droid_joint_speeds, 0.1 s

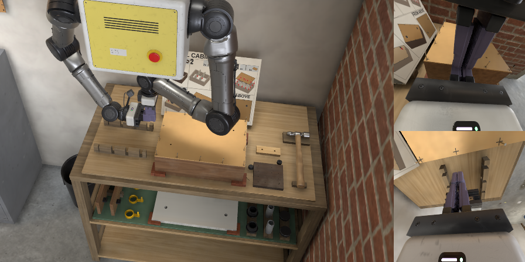R joints -10 13 -65 117 -3 -101 -26, 128 1 199, 0 0 -100, -100 -1 0, 5. L joints 35 24 -132 86 54 49 153, 128 -8 167, 0 -100 0, -100 0 1, 1. Torso joints 612. Base. Camera -1106 -267 1416, 69 4 -73, 11 -99 5

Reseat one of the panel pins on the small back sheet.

[0.00, 0.00, 0.00, 0.00, 0.00, 0.00, 0.00, 1.00, 0.00, 0.00, 0.00, 0.00, -0.01, 0.00, -0.01, 0.85, 0.000, 0.000, 0.000, 0.00]
